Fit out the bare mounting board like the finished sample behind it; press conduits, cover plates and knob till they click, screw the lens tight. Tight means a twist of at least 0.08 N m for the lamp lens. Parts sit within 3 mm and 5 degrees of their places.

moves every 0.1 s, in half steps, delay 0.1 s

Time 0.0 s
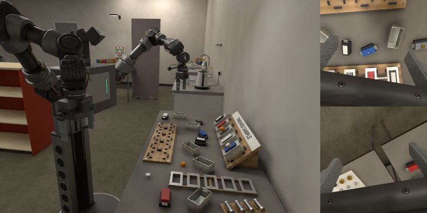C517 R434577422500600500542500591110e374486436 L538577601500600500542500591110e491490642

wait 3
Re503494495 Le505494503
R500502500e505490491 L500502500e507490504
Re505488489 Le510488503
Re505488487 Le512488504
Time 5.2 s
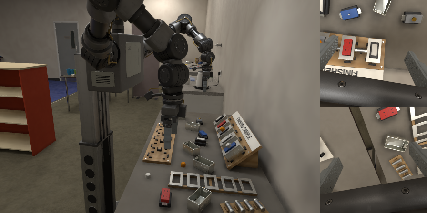C517 R516577416500600500521500598110e474465403 L579576614500600500521500598110e542469647

L498500504 B500500573
R495498502 B500500574
B500500572
B500500568
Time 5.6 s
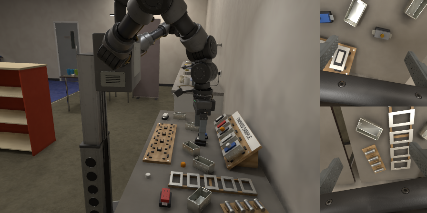C517 R543578436500600500500500600110e502465414 L563577642500600500500500600110e519469667

B500500561
B500500550
B500500537
R497498496 L500498496 B500500521
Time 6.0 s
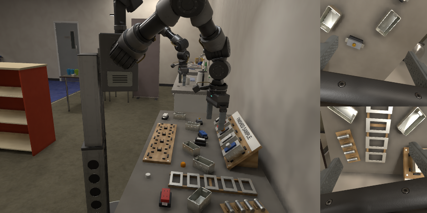C517 R561578457500600500482500598110e525465428 L543577663500600500482500598110e495469679

R496500494
R497500492 L503498495
hold
hold
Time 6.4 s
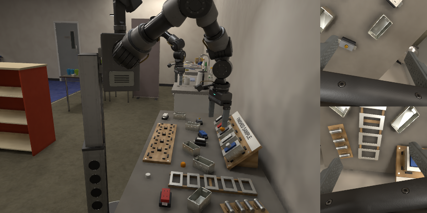C517 R564577461500600500479500598110e529465431 L539577667500600500479500598110e491469681

L499500502
hold
hold
hold
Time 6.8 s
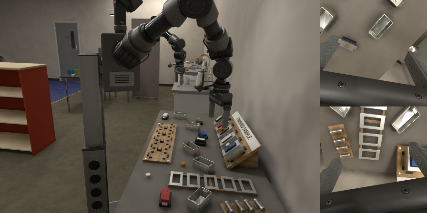C517 R564577461500600500479500598110e529465431 L539577667500600500479500598110e491469681

hold
hold
hold
R500498500
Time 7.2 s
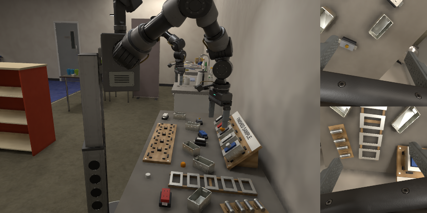C517 R564577460500600500479500598110e529465431 L539577667500600500479500598110e491469681

R498498495
R498496486
R498494477499498497500
R498492470
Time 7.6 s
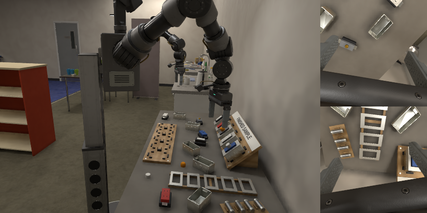C517 R564577459500600500479500598110e528465430 L539577667500600500479500598110e491469681

R494490463500498496500
R491488457498498495500e465494471
R487490451498496495500e461494471
R484490449500494496500e458498467
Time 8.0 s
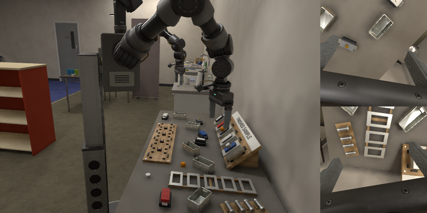C517 R563575452503600499477501597110e522464425 L539577667500600500479500598110e491469681

R481494445500494496500
R477496443500494496500
R472502445502492496500
R468506450504490497500
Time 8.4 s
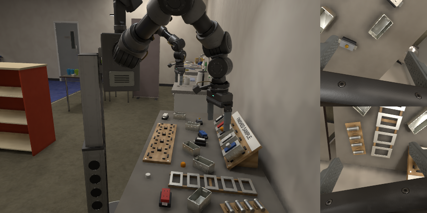C517 R559574441506600500473502596110e513465417 L539577667500600500479500598110e491469681

R463514454504488497500
R459522461504486497500e443536453
R458528472505482498500e447544455
R459536483510478498500e449554456
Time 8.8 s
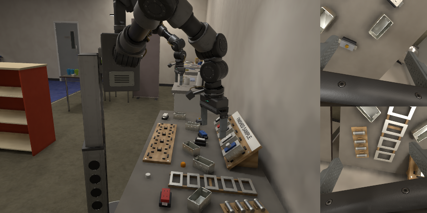C517 R551576432508600503465500594110e500470407 L539577667500600500479500598110e491469681

R461542493512476499500e452562457
R462548508512472499500e463568463
R464552522512468499500e472574467
R468554535513464497500e479580471
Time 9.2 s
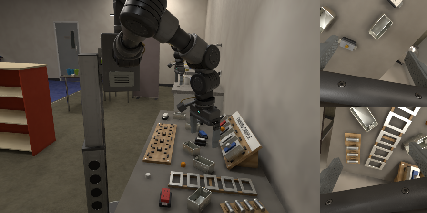C517 R543585430508599513450493586110e491482399 L539577667500600500479500598110e491469681

R473554547513460496500e489584478
R479554559514454494500e498584483
R483550568514450494500e513584493
R489544578514448494500e524580497
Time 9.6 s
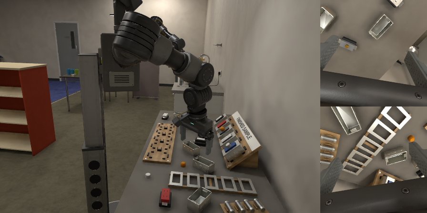C517 R538596439506597524427488568110e488499394 L539577667500600500479500598110e491469681

R491540583514444491500e535574507
R494532585513440489500
R497528584509438487500e550560517 Le500500500
R501520581507436486500e561550522
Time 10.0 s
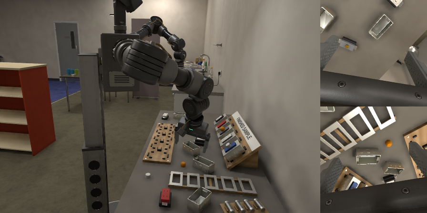C517 R536604456500594534406488533110e494514395 L539577667500600500479500598110e491469681

R505514581506432483500e569538529
R505510573504432484500e571526532
R506504562500436482500e568518535
R509498552498436481500e567506537
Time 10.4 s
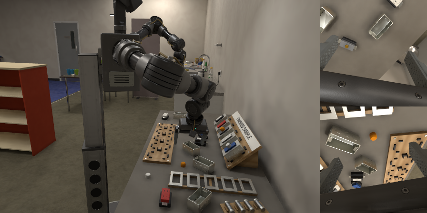C517 R537607471494593537401498488110e507522400 L539577667500600500479500598110e491469681

R509496543496436482500e568498539
R512492533495438484500e565488540
R512490524493442483500e560476540
R517488515491444482500e553466536
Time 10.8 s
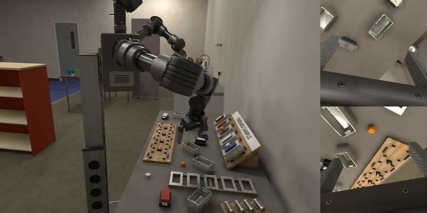C517 R539607480490595531417509445110e520522407 L539577667500600500479500598110e491469681

R519486507489448483500e549466536
R520484501488450485500e544464536 Le500500500
R520484497487454486500e541460534
R520484492486458488500e535460532
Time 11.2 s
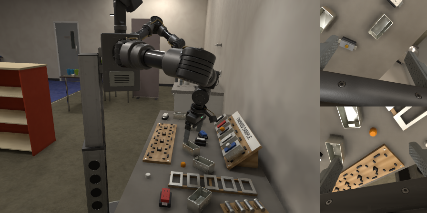C517 R543604482492598520444512418110e530515415 L539577667500600500479500598110e491469681

R519482489488464489500e526462529
R520482488488468489500e522464527
R518482487487472491500e520464522
R516484486488476492500e516468522
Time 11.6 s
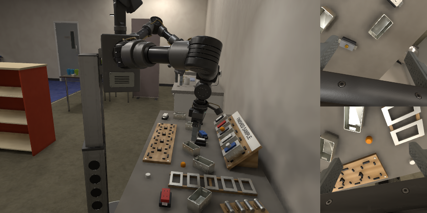C517 R547601480495599509469507405110e536507420 L539577667500600500479500598110e491470681

R514488487491480495500e511472517
R512488490493486496500e507480513
R508490493495490497500e506482510
R503496495496492498500
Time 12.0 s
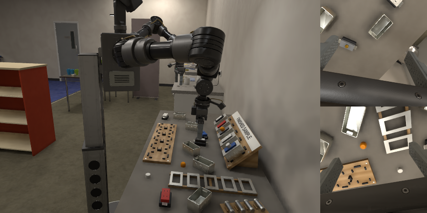C517 R550598478499600502484502401110e539501424 L539577667500600500479500598110e491469681

hold
R501500498498500499500
hold
R500500500
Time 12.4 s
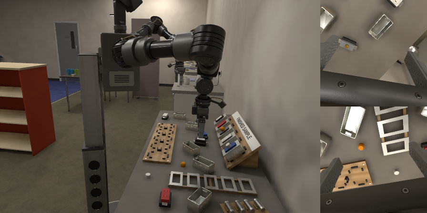C517 R550597477500600500487500401110e539500424 L539577667500600500479500598110e491469681

hold
R500502496
R507512477500496500500
R517524455500494500460
R526538432500492500500
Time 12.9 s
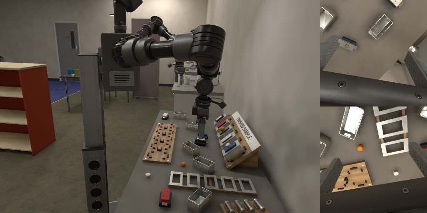C517 R551598476500600500488500401110e539501423 L539577667500600500479500598110e491469681

R531548419500490500500e456546450
R534554412500490500500e455546452
R534554412501490498500
R536552413501490498500
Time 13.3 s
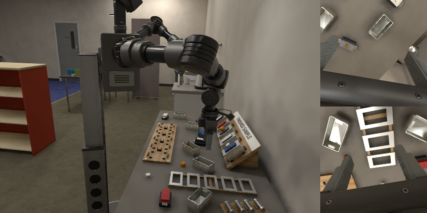C517 R557607460499600500494500400070e530509415 L539577667500600500479500598110e491469681

R534552412500490500500
R535552410498488499500
R534552412499488497500
R534556412499490497500
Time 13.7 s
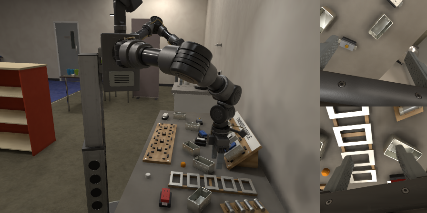C517 R564618442499600500502500400070e525514410 L539577667500600500479500598110e491469681

R532560415500490500500
R529564427500490500500
R526564441501490498500e509542514
R517560462499492497500e511544514
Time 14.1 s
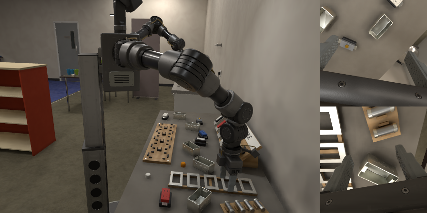C517 R570630425499600500509500400070e526519411 L539577667500600500479500598110e491469681

R510552476498494499500
R505540491
R502524496
R499512502
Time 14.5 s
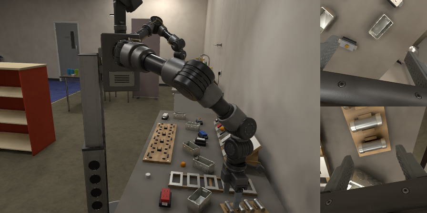C517 R572641419499600500514500401070e529527415 L539577667500600500479500598110e491469681

hold
hold
hold
R502516501501498498500
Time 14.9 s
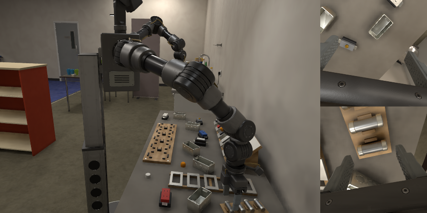C517 R572642419500600500514500401070e529528415 L539577667500600500479500598110e491469681

R503532504
R503538504
R503534504
R502524501
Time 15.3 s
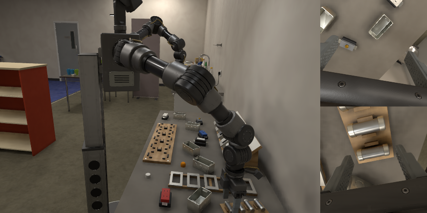C517 R573647420500600500515500401070e531531417 L539577667500600500479500598110e491469681

R500514500
hold
hold
hold
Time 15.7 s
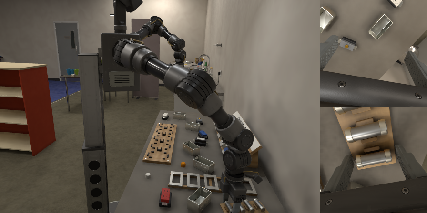C517 R573651420500600500515500401070e531534419 L539577667500600500479500598110e491469681

R500500500500500500472
hold
hold
hold
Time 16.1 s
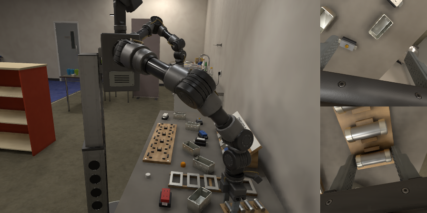C517 R573651420500600500515500401054e531534419 L539577667500600500479500598110e491469681

hold
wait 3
R500476500
R497450505
R484430526500504500500
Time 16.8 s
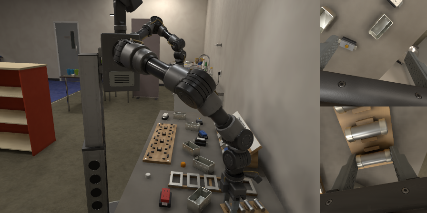C517 R573650420500600500515500401053e531533418 L539577667500600500479500598110e491469681

R465430550499506502500
R451446574499506502500
R442468587502506501500
R440486595502508501500
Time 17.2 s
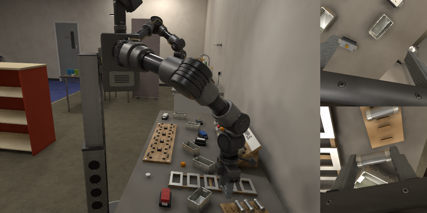C517 R567637429501600500512499401053e526524412 L539577667500600500479500598110e491469681

R439494597502508501500e508500506
R439498597501506503500
R437498596500506500500
R434500597500506500500
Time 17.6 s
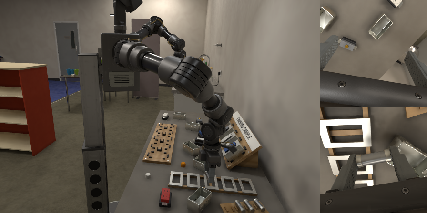C517 R555635448500600500507500400053e526524412 L539577667500600500479500598110e491469681

R437500596500506500500
R437502596501506503500e546524551
R439500597502506501500e552522561
R437500596500506500500
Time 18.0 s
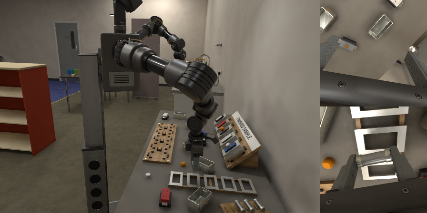C517 R543635468501600500502500400053e533529419 L539577667500600500479500598110e491469681

R437498596500508500500
R436498598499508502500
R436498598501506503500
R436500598499506502500
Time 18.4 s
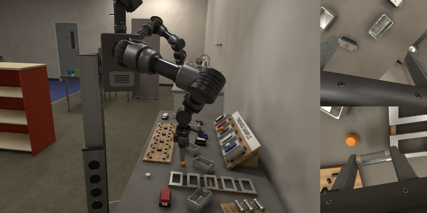C517 R530634487500600500497500400053e545535435 L539577667500600500479500598110e491469681

R438500594500506500500e549532645
R438500594500508500500e538530657
R440498595500508500500
R441502593500506500500
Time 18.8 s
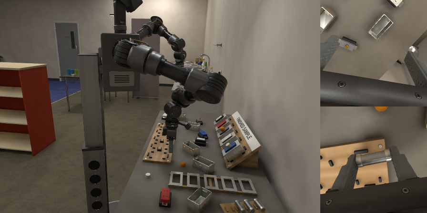C517 R518635507500600500493500400053e555542464 L539577667500600500479500598110e491469681

R444506586500506500500e503510657
R452516572500506500500e492508633
R464522551500504500500e485514589
R479524527e484524535
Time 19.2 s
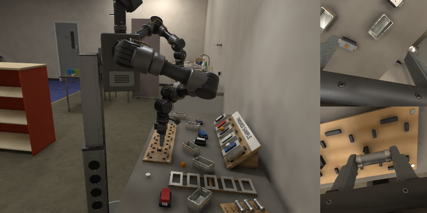C517 R507636525500600500488500401053e556546495 L539577667500600500479500598110e491469681

R494522508
R501514498
hold
hold
